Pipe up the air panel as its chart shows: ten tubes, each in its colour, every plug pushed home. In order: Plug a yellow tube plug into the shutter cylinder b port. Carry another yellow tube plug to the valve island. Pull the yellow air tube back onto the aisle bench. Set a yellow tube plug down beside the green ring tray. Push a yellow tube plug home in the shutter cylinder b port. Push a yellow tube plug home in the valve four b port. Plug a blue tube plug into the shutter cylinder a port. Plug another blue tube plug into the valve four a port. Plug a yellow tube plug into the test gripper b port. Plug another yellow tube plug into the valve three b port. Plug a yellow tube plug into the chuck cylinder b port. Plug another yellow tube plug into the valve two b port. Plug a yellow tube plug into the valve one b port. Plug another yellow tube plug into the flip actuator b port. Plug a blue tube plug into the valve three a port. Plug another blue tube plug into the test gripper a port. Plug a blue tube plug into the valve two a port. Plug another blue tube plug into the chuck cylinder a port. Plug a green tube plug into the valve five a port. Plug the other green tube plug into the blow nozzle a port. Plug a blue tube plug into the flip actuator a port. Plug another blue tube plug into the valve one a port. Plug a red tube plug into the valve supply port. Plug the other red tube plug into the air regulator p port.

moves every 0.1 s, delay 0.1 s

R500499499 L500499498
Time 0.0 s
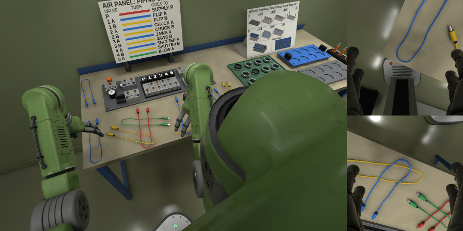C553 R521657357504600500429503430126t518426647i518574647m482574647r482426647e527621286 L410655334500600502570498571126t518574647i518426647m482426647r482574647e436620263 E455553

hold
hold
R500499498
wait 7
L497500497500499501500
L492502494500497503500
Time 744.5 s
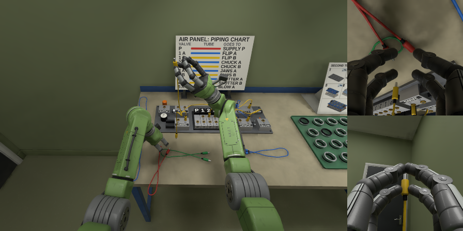C546 R509575380431428509521492598000t518494647i518506648m482511647r482488646e552625294 L482675368521595522430499572021t518518647i518482647m482481646r482519647e459631281 E500546

R502510500500500498500 L513504500
R501509499 L512504501500499500500
R501508499500500498500 L511503501
R501507499 L511503500500499500500
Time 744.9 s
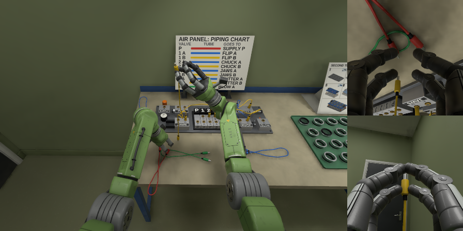C546 R509579380429430509520492598000t518494647i518506648m482511647r482488646e552626295 L487677369520595522429499570021t518518647i518482647m482481646r482519647e461631282 E500546

R500506499500500499500 L508503499
R500505498500500499500 L506502500
hold
hold
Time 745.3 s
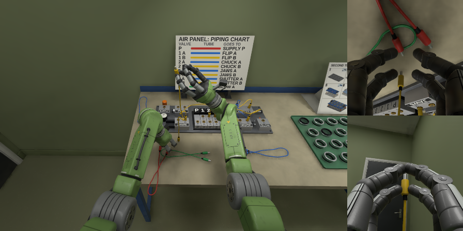C546 R510582380428431509520492598000t518494647i518506648m482511647r482488646e553626295 L490678370520596522428499570021t518518647i518482647m482481646r482519647e462631282 E500546

R499499499
hold
hold
hold
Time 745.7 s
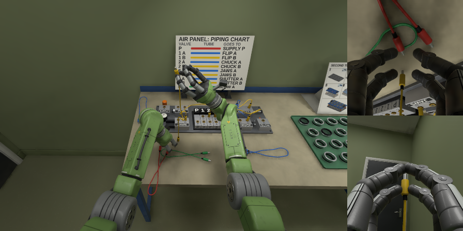C546 R510582380428431509520492598000t518494647i518506648m482511647r482488646e553626295 L491678370520595522428499570021t518518647i518482647m482481646r482519647e462631282 E500546

L502500500499500501500
L504501502499500502500
L507503504498499503500
L508504505497499504500
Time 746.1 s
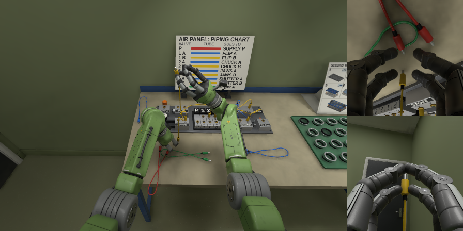C546 R510582380428431509520492598000t518494647i518506648m482511647r482488646e553626295 L492679371518596521428498570021t518518647i518482647m482481646r482519647e463631284 E500546

L509503506497500504500
L508502506497500503500
L508501505498500502500
L508501505499500502500
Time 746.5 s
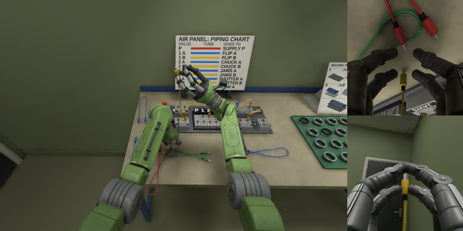C546 R510582380428431509520492598000t518494647i518506648m482511647r482488646e553626295 L495680373513598516428498569021t518518647i518482647m482481646r482519647e466627289 E500546

L508501505
L507501506500500501500
L507501506
L507500506
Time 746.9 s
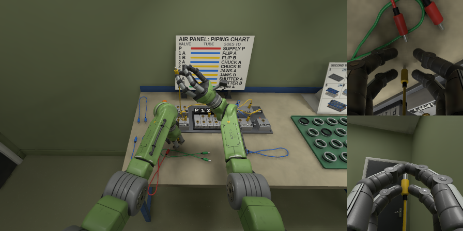C546 R510582380428431509520492598000t518494647i518506648m482511647r482488646e553626295 L499681376511598515428497570021t518518647i518482647m482481646r482519647e469624293 E500546

L505500505
L503499504
hold
L501499499
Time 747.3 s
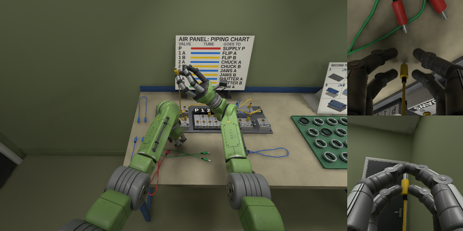C546 R510582380428431509520492598000t518494647i518506648m482511647r482488646e553626294 L501681378511598515428497569021t518518647i518482647m482481646r482519647e471622296 E500546

hold
hold
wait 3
L498499498
hold
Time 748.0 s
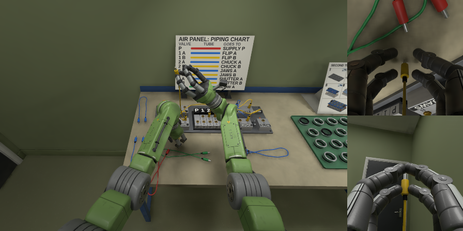C546 R510582380428431509520492598000t518494647i518506648m482511647r482488646e553626294 L501681378511598516428497569021t518518647i518482647m482481646r482519647e471622296 E500546

hold
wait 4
Lt500497500i500503500m500503500r500497500
Lt500494500i500505500m500505500r500495500
Li500505500r500495500
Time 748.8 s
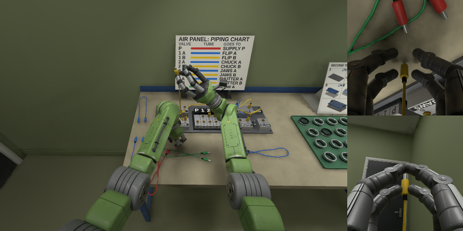C546 R510582380428431509520492598000t518494647i518506648m482511647r482488646e553626294 L501681378511598516428497569018t518517647i518483647m482483647r482517647e471623296 E500546

Lt500494500i500505500m500505500r500495500
Lt500495500i500505500m500505500r500495500
Lt500495500i500505500m500505500r500495500
L500499498t500495500i500505500m500500499r500500499
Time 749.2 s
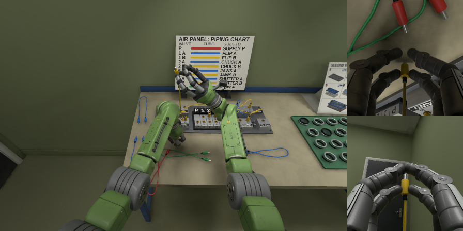C546 R510582380428431509520492598000t518494647i518506648m482511647r482488646e553626295 L501681378511598516428497569004t518509647i518489647m482487647r482513647e471623296 E500546

Lt500496500i500505500m500500499r500500499
Lt500499500i500501500m500503499r500497499
Lt500497498i500505497m500509498r500491498
Lt500496497i500506496m500509497r500490497
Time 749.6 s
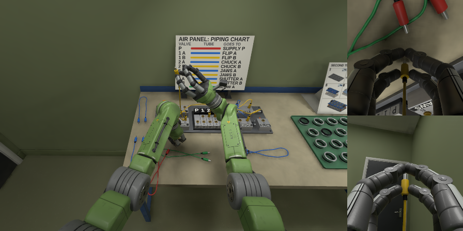C546 R510582380428431509520492598000t518494647i518506648m482511647r482488646e553626295 L501681378511598516428497569000t518506647i518492647m482487647r482513647e471623296 E500546

Li500506497r500491497
L499499499m500508497
hold
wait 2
L499496499
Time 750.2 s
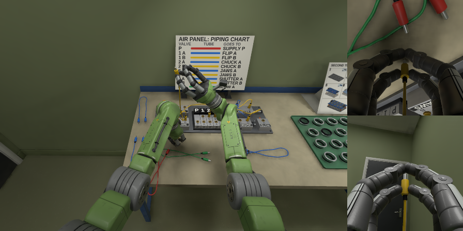C546 R510582380428431509520492598000t518494647i518506648m482511647r482488646e553626294 L501681378511598516428497569000t518505646i518493646m482488647r482512647e471623296 E500546

L498492499
L498491499e500500503
L498491499
L496489500
